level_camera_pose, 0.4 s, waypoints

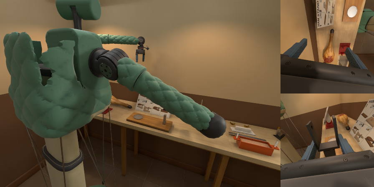R 248 465 1063, -91 7 42, 42 0 91, 58. L 4 111 1479, 0 100 0, -59 0 -81, 110. Base. Camera 695, 1 32 95, 100 -3 0
R562616516409507542542500591058 L501528620500600500441500419110 B500500500

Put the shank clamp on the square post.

R564626520409508541542500591042 L500527619500600500441500419110
